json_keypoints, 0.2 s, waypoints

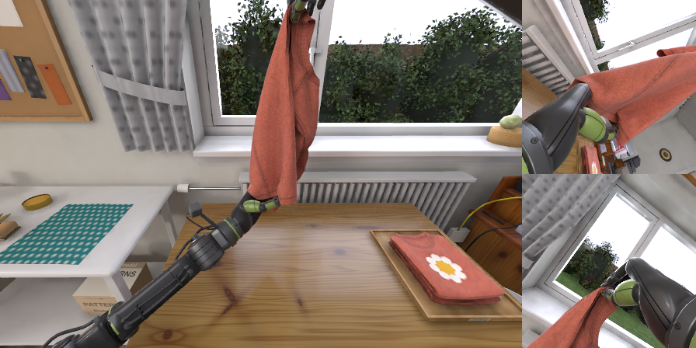R 568 -63 627, 76 14 -64, 63 9 77, 0, tips 15 41 125, 22 52 126, 4 49 126, -12 47 122, -28 49 109. L 532 -51 262, 2 -93 37, -100 -2 0, 35, tips 15 -22 124, 21 -72 126, 4 -72 125, -12 -73 122, -28 -75 109. Base. Head 0 29. Camera 113 0 542, 88 0 -48, 0 -100 0
{"right": {"points": [476.9, -79.5, 703.8, 561.3, -63.6, 619.4, 573.9, -61.8, 634.8], "thumb": [15.0, 41.4, 124.8], "index": [22.0, 52.5, 126.3], "middle": [3.9, 48.6, 125.9], "ring": [-12.2, 46.6, 121.8], "little": [-27.6, 48.7, 109.3]}, "left": {"points": [530.3, 60.3, 217.2, 504.5, -51.4, 262.2, 559.9, -50.5, 262.1], "thumb": [15.0, -21.7, 124.2], "index": [21.0, -71.9, 125.5], "middle": [3.5, -72.3, 125.3], "ring": [-12.3, -73.2, 121.7], "little": [-27.5, -75.1, 109.3]}, "base": [0.0, 0.0, 0.000], "head": [-0.002, 0.499]}

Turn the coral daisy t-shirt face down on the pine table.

{"right": {"points": [476.9, -79.5, 703.9, 561.2, -63.7, 619.3, 574.1, -61.8, 635.0], "thumb": [21.4, 84.3, 98.5], "index": [18.1, 26.0, 113.2], "middle": [5.4, 35.4, 118.4], "ring": [-12.2, 47.3, 121.8], "little": [-27.6, 49.6, 109.2]}, "left": {"points": [529.5, 60.4, 219.0, 503.8, -51.3, 263.9, 559.0, -50.4, 263.9], "thumb": [14.9, -21.4, 124.3], "index": [21.0, -72.1, 125.6], "middle": [3.5, -72.5, 125.4], "ring": [-12.3, -73.1, 121.7], "little": [-27.4, -75.4, 109.4]}, "base": [0.0, 0.1, 0.000], "head": [-0.003, 0.501]}
